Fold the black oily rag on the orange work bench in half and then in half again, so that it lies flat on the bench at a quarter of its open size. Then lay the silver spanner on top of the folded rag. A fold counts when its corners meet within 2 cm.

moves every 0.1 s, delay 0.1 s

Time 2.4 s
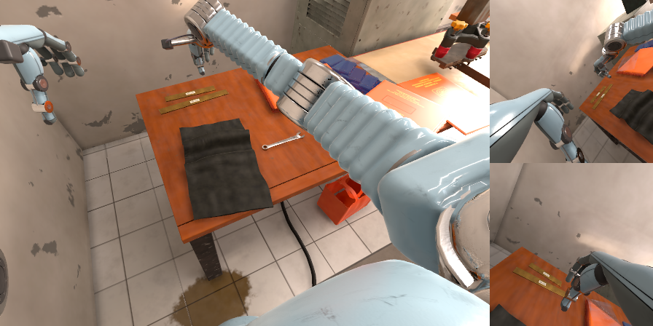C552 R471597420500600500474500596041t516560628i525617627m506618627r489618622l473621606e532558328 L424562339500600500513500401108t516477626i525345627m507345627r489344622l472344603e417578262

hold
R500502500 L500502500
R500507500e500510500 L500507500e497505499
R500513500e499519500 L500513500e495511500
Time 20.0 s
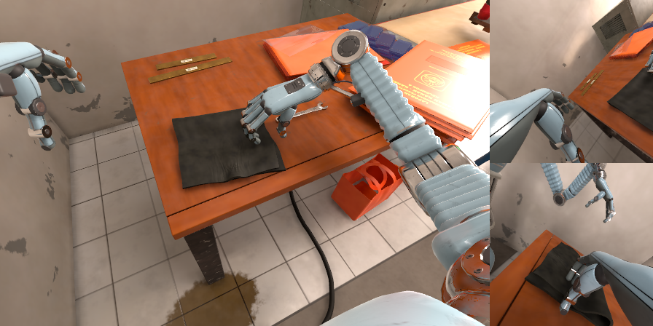C552 R520609357500600500402500479052t516555628i525624627m507623627r489624623l472627606e583579303 L431561325500600500513500401108t516477626i525345627m507345627r489344622l472344603e412577253

R499514499
R500508500
Ri500501501m500501501
R501507500
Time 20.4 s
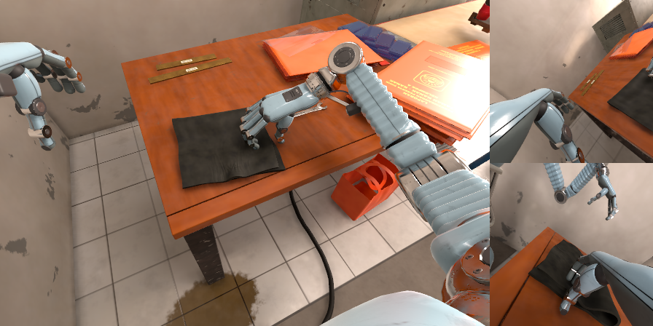C552 R519612357499600500402499479052t516555628i525623626m507622626r489624622l472627606e582582303 L431561325500600500513500401108t516477626i525345627m507345627r489344622l472344603e412578254

Rm500502502
Rt500505500i500494502m500495502r500495500l500495500
Ri500494501m500495501
Rt500505500m500495501r500495500l500495500
Rt500504499i499495500m500495500r500495500l500495500
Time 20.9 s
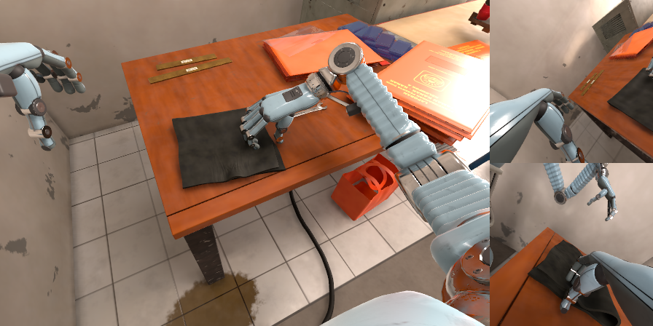C552 R519612357498600500402498479046t516558628i525620627m507620627r489620622l472623606e582582303 L431561325500600500513500401108t516477626i525345627m507345627r489344622l472344603e412578254

R502507500i499495501m500495501r500495500l500495500
R503507500t500504499i500495501m500495501r500495500l500495500
Rt500505499i500495501m500495501r500495500l500495500
Rt500505500i500500501m500495501r500495500l500495500
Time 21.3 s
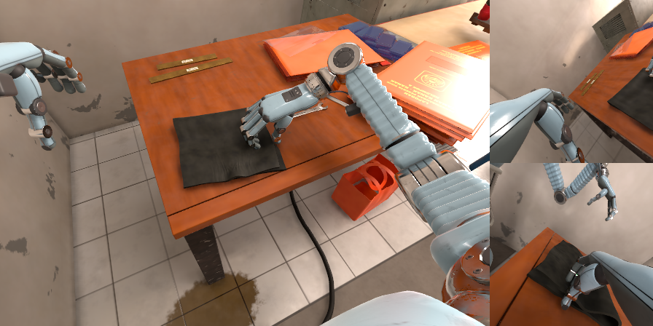C552 R519612357498600500402498479037t516563627i525617627m507616627r489615622l472617606e582582302 L431561325500600500513500401108t516477626i525345627m507345627r489344622l472344603e412578254

Rt500505502m500495501r500495500l500495500
Rt500505500m500500501r500495500l500495500
Rt500506499r500495500l500495500
Rr500495500l500495500 L499500500
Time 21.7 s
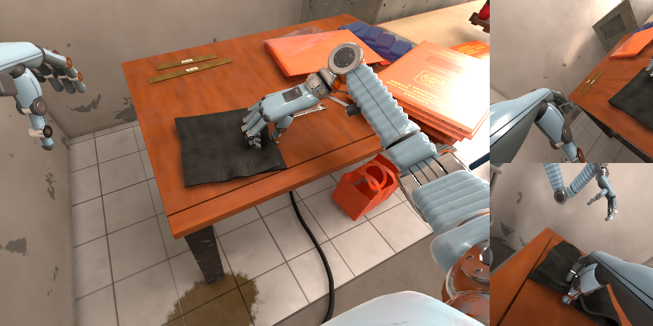C552 R519612357498600500402498479029t517570628i525617627m507613627r489609622l472610606e582582302 L431561325500600500513500401108t516477626i525345627m507345627r489344622l472344603e412578254

Rr500495500l500495500
Rr500495500l500495500 L500500500
Rr500495500l501495500
Rr500495500l501494500
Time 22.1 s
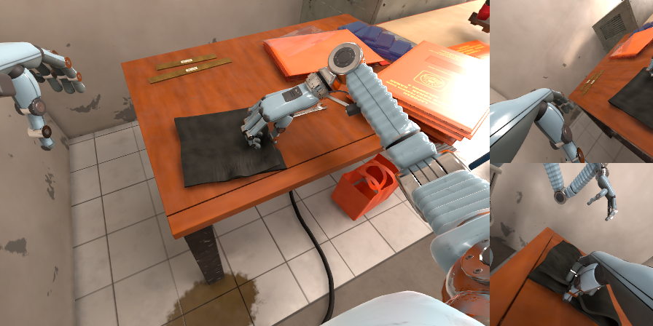C552 R519612357498600500402498479026t517574626i525618627m507614627r489603623l472604606e582582303 L431561325500600500513500401108t516477626i525345627m507345627r489344622l472344603e412578254

Ri500497500m500499500r500510500l500511500 L500500501
Rt500507499i499492500m500496500r500511500
Rt501514496i499487499m499494499
R503507500t501517491i499484498m499490499r500499500l500499499
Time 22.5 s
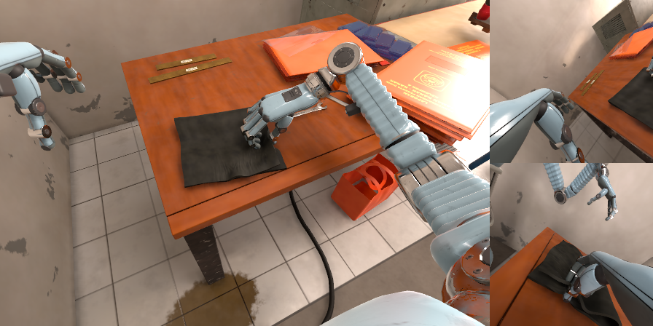C552 R519612357498600500402498479022t517576626i525616626m507613626r489608623l472610607e582582303 L431561325500600500513500401108t516477626i525345627m507345627r489344622l472344603e412578254

Rt501514493i499486499m500490500r500495500l500495500
Rt501509495m500492500
R503506499
Ri499490499m500494500r500498500l500498500
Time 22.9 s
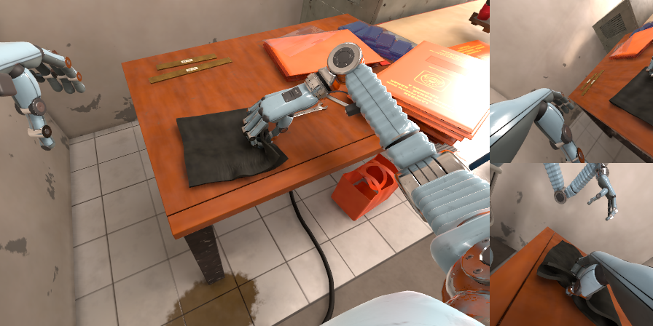C552 R519612357498600500402498479005t517586623i525608626m506606626r489605623l472608606e582582303 L431561325500600500513500401108t516477626i525345627m507345627r489344622l472344603e412577254

Rt501509496 L500500500
hold
Ri499490499
R503506500
R502498500
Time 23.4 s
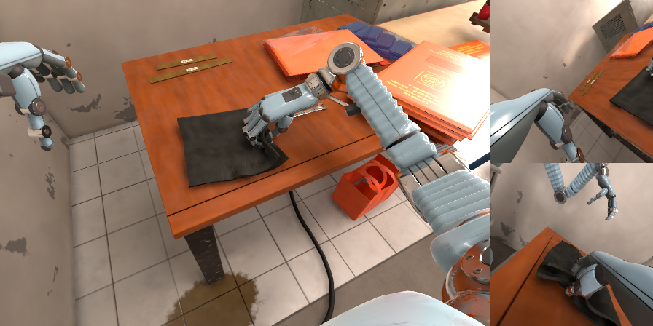C552 R519612357498600501402499479005t517586623i525608626m507606626r489604623l472606606e582582302 L431561325500600500513500401108t516477626i525345627m507345627r489344622l472344603e412578254

R500488499
R495478498t501510496i499490499m499494499r500499500
R489471496501501498500l501499500
R480472494501501495500t501511495r500499500 L500500500
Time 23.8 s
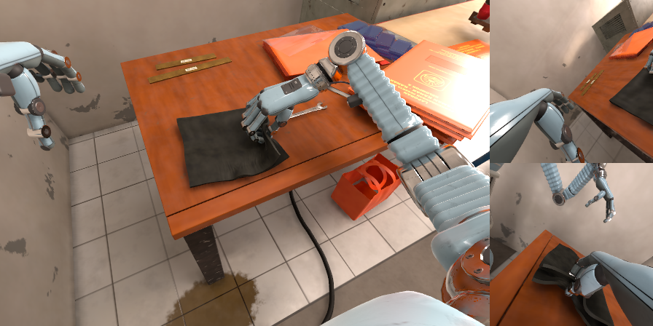C552 R517605356500600500402500479003t517586623i524605626m506605626r489604623l472606606e582580303 L431561325500600500513500401108t516477626i525345627m507345627r489344622l472344603e412577253

R471475492501501494500i499491498m500494499r500499500 L500500500
R465477490501502493500t501512495i499490498m500493499r500498500l500498500
R463479489501502492500
R461486488502501491500
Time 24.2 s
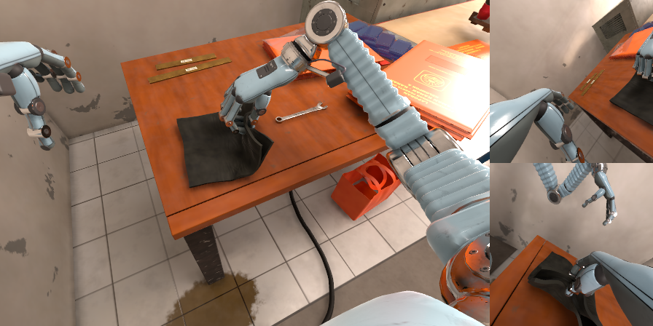C552 R505594352511599502402511482002t516586624i524605627m506604627r489602623l473605606e578576309 L431561325500600500513500401108t516477626i525345627m507345627r489344622l472344603e412577253

R460495488502500490500t502513494m500493498r500499500l500499500
R462506488502499490500i499490497
R466515489502498489500
R472517490502498490500
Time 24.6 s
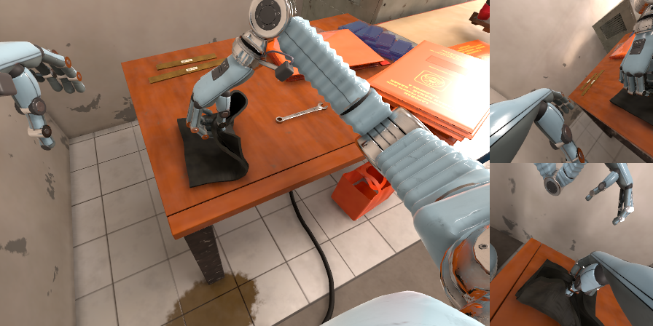C552 R488594347528596505406528482002t517586624i524605627m506604627r489601623l472603606e566572317 L431561325500600500513500401108t516477626i525345627m507345627r489344622l472344603e412577254

R478513493502498493500
R488508496501498497500 L500500499
R496503498i499490498
hold
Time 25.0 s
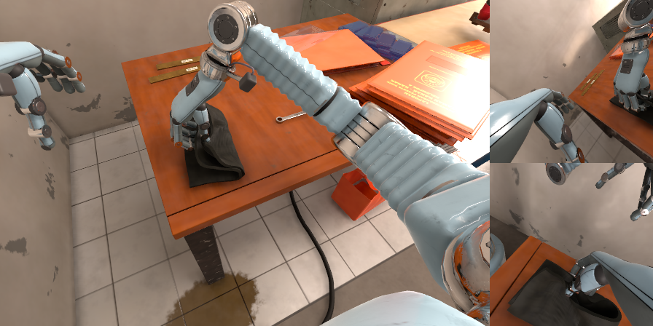C552 R481599345537593508409537480002t517586624i524604627m506604627r489601623l472603606e556571319 L431561325500600500513500401108t516477626i525345627m507345627r489344622l472344603e412577253

hold
hold
hold
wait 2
R495505499
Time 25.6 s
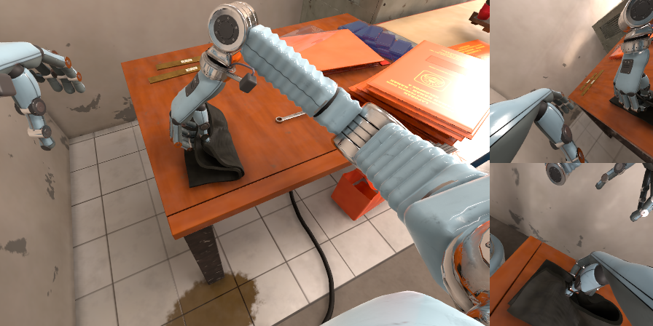C552 R481599345536593508409537480002t517586624i524604627m506604627r489601623l472603606e556572319 L431561325500600500513500401108t516477626i525345627m507345627r489344622l472344603e412577253

R490510497500500501500
R487511497500500502500 L500500500
R488511497500500503500
R491511497499500505500
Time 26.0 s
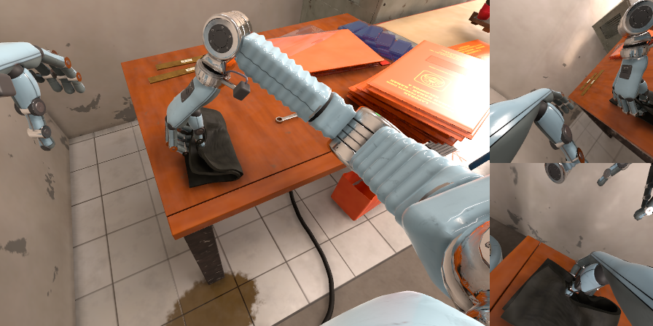C552 R477603344535593508409535480002t517586624i524604627m506604627r489601623l472603606e554573318 L431561325500600500513500401108t516477626i525345627m507345627r489344622l472344603e412577253

R494511498498500507500
R496510499498500509500
R498509499499500509500
R499505499499500506500
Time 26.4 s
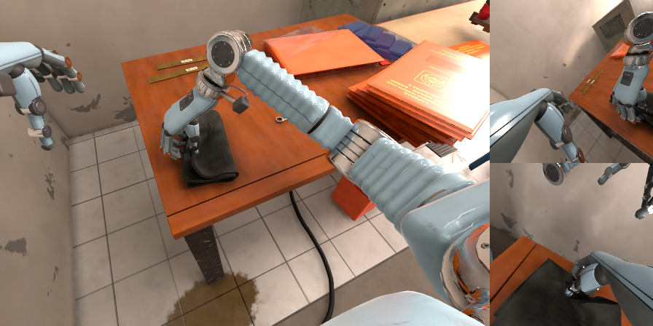C552 R473608343525597505406526479002t517586624i524605627m506604627r489601623l472603606e555578315 L431561325500600500513500401108t516477626i525345627m507345627r489344622l472344603e412577253

hold
hold
R500501500
hold
R501501500
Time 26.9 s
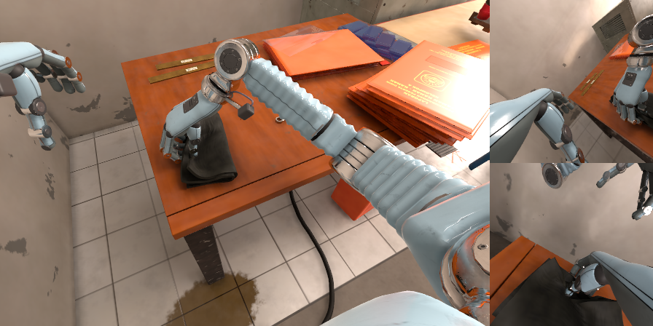C552 R473609343520598504404520479002t517586624i524605627m506604627r489601623l472603606e556580313 L431561325500600500513500401108t516477626i525345627m507345627r489344622l472344603e412577253

R504501500
R506501501
hold
hold
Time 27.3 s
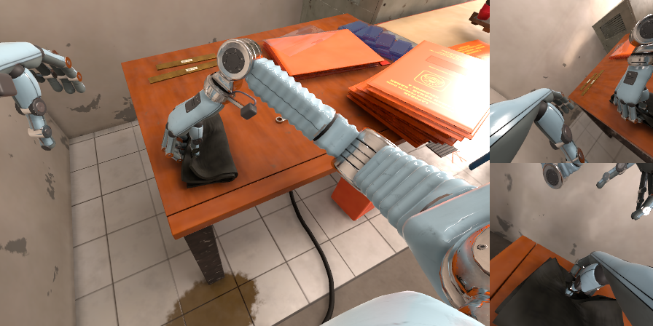C552 R474609344519598505404520479002t517586624i524605627m506604627r489601623l472603606e557580313 L431561325500600500513500401108t516477626i525345627m507345627r489344622l472344603e412577254

hold
R501501500t501510496i499491498m500494499r500501500l500501500
R500501500t500494502i500502500m500505500r500511501l500510501
R498502499t499472505i500518501m500517501r500523501l500522502
R497502499t499463503i500525500m500524500r500528499l500527500
R496500499t500468502i500523500m500521500l500520498
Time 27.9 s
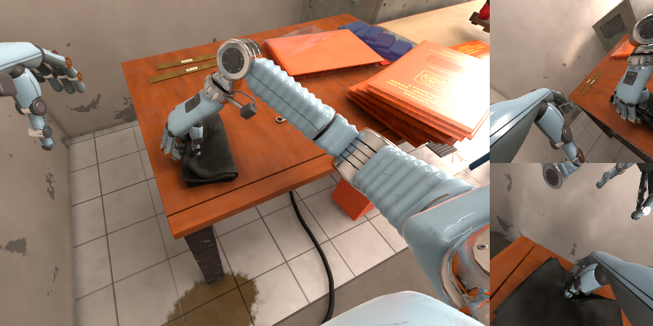C552 R473609343520598504404520479015t516578626i525610628m506610628r489612624l472614608e557580313 L431561325500600500513500401108t516477626i525345627m507345627r489344622l472344603e412577253

R495499499t501479498i500511499
R495499498t500493500i500503500
R495500498t500499499
R495500499t500493499i500497500m500498500r500497500l500497500
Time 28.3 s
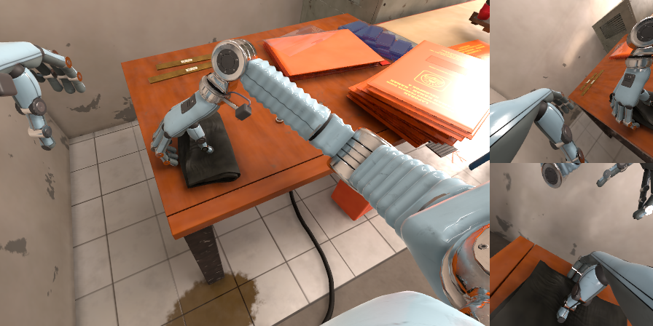C552 R471609343520598504404521479071t516544629i525632628m506631628r489631622l472634606e555580314 L431561325500600500513500401108t516477626i525345627m507345627r489344622l472344603e412577253

R495499499t500502500i500489499m500492499r500490500l500490500
R495499499i500500499m500500499r500501500l500501500
R496500499t500503500i500504500m500503500
R497500499t500503499
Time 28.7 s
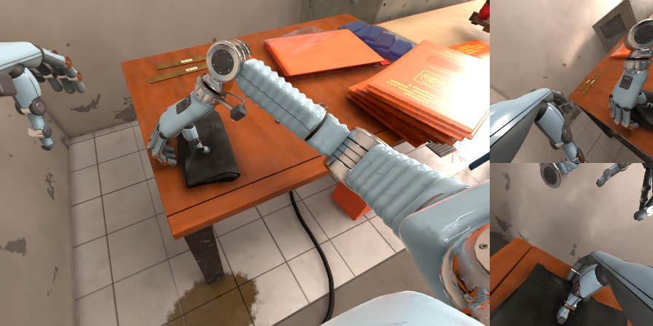C552 R469609343520598504404520479065t516544628i525625627m506626627r489626622l472628606e553580314 L431561325500600500513500401108t516477626i525345627m507345627r489344622l472344603e412577253

R497500499i500502500
Rt500502500
hold
hold
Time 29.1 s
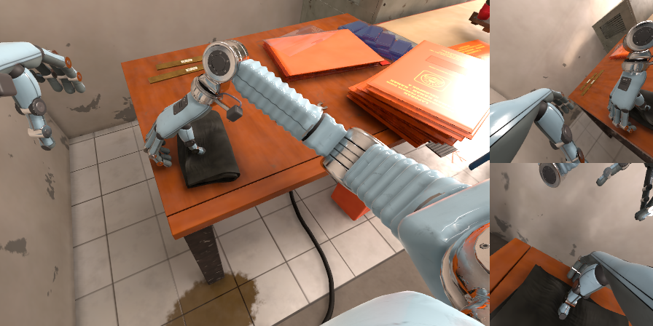C552 R468609342520598504404521479067t516548628i525631627m506631627r489632622l472634606e552580314 L431561325500600500513500401108t516477626i525345627m507345627r489344622l472344603e412577253

R499487499
R498475499500502500500e496494505
R499469500500507502500e499495503
R501468500500512503500
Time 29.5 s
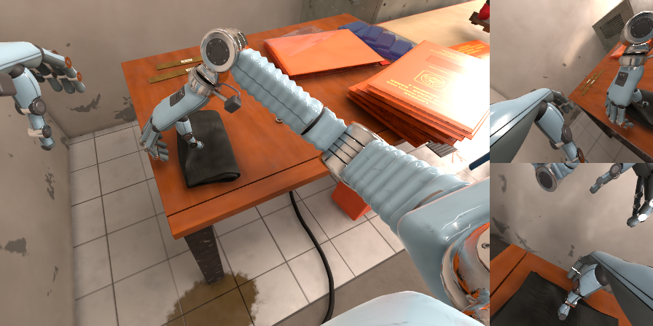C552 R467602342520598504404520482067t516547628i525631627m506631627r489632622l472634606e551578315 L431561325500600500513500401108t516477626i525345627m507345627r489344622l472344603e412577253

R507471501500515504500
R514477503500516505500
R526484506500516505500
R539489509500515505500
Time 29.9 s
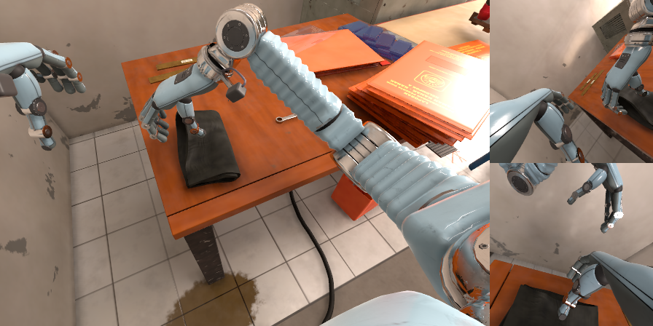C552 R471590343513599500401513505067t516547628i525631627m506631627r489632622l472634606e556578315 L431561325500600500513500401108t516477626i525345627m507345627r489344622l472344603e412578253

R547493511500514505500
R550496511501513505500
R551497511501512505500e538508476
R548497511501511504500e532507476
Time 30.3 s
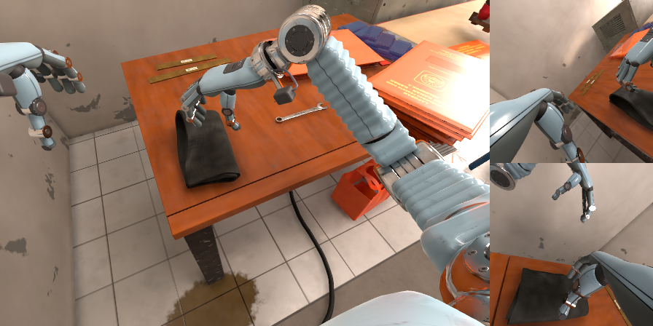C552 R492587348505600500404504527067t516547628i525631627m506631627r489632622l472634606e574581307 L431561325500600500513500401108t516477626i525345627m507345627r489344622l472344603e412578253

R539499509500509503500
R528499506500507502500
R514500503
hold
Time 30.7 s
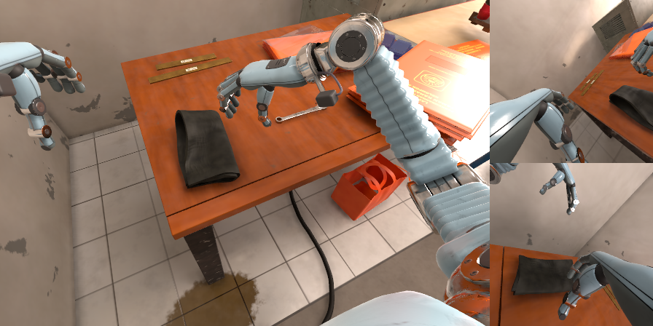C552 R507587351499600500408499539067t516547628i525631627m506631627r489632622l472634606e586584298 L431561325500600500513500401108t516477626i525345627m507345627r489344622l472344603e412578253

R500500500
hold
hold
Rt499497500i499504501m500494499r500498500
Rt500490501i497511502m499473493r499480499l501491502
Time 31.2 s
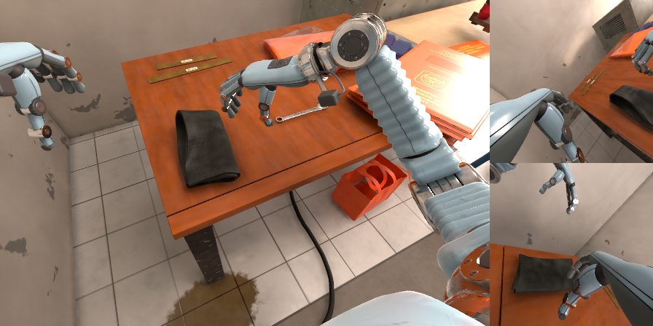C552 R507587351500600500408500539067t516547628i525631627m506631627r489632622l472634606e586583297 L431561325500600500513500401108t516477626i525345627m507345627r489344622l472344603e412577253

Rt501487501i494518501m499450476r499452485l503461500
Rt500480498i493519499m500450463r501441464l507436480
Rt500484497m501469466r503457459l506442460
Rt499488498m501489483r502480467l505468460
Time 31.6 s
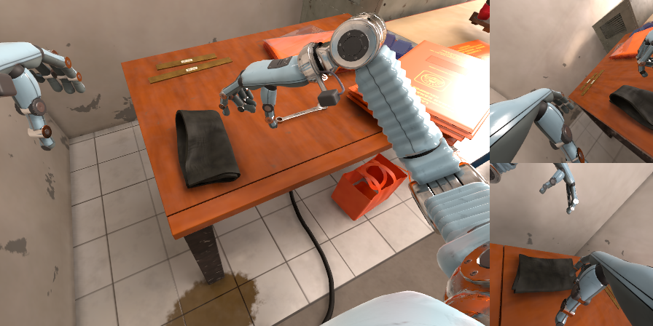C552 R507587351500600500408500539066t517534629i519649629m505582604r488583606l475593605e586583297 L431561325500600500513500401108t516477626i525345627m507345627r489344622l472344603e412577253

Rt500494499m501496491
Rl501498492
Rr500499497
Rt500501500l501500498
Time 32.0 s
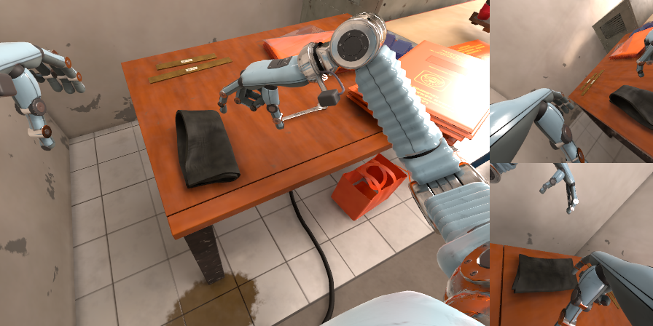C552 R507587351500600500408500539074t516522627i517655628m507570583r490563573l479561565e586583297 L431561325500600500513500401108t516477626i525345627m507345627r489344622l472344603e412577253

R503500503500503500500t500512502i500488500r500500499
R509501510500508500500t500521501
R513503515500513500500t500510500i500489500
R516504518500516500500t500510500i500489500
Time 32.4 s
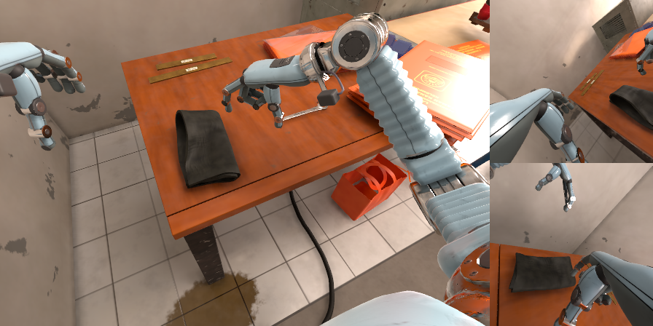C552 R509587354500600500410500544058t516533628i517645628m507569582r490563572l479561563e587583297 L431561325500600500513500401108t516477626i525345627m507345627r489344622l472344603e412577253

R517504520500516500500i500488500
R518506521500516500500i499489500
R518510521501517500500t500505499i499489500
R518513520501517500500i500488500
